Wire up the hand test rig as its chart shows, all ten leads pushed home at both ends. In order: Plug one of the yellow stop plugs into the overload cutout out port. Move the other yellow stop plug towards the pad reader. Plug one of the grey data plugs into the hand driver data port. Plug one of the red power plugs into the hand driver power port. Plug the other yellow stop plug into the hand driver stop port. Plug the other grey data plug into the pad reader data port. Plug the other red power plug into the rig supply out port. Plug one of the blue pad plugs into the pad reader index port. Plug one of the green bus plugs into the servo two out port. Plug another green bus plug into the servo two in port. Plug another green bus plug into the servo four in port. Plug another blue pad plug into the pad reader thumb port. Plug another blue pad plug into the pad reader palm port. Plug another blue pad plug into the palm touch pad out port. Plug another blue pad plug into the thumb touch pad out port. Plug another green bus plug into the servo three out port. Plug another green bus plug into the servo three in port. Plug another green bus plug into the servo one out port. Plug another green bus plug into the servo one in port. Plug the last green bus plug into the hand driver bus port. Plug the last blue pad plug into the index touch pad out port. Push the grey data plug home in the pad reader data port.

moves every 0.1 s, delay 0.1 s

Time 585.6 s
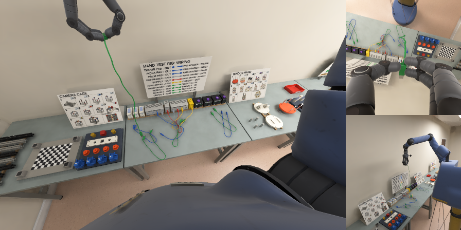C553 R450538356500600500407500463006t500483658i515511660m485514660e560440331 E488552

hold
hold
hold
hold
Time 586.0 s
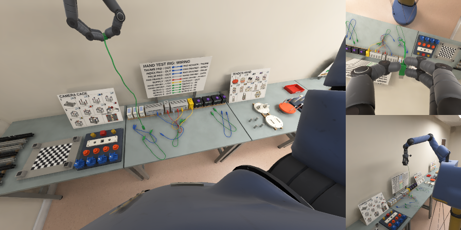C553 R450538356500600500407500463006t500483658i515511660m485514660e560440331 E488552

hold
hold
hold
hold
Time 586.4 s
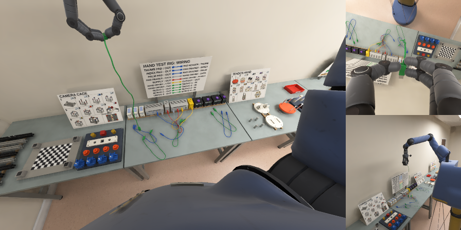C553 R450538356500600500407500463006t500483658i515511660m485514660e560440331 E488552

hold
hold
hold
hold
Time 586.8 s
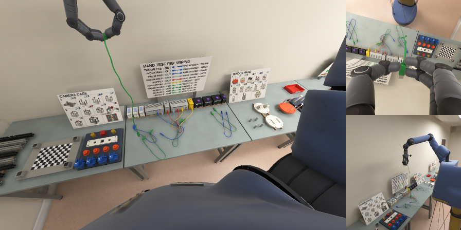C553 R450538356500600500407500463006t500483658i515511660m485514660e560440331 E488552

hold
hold
hold
hold
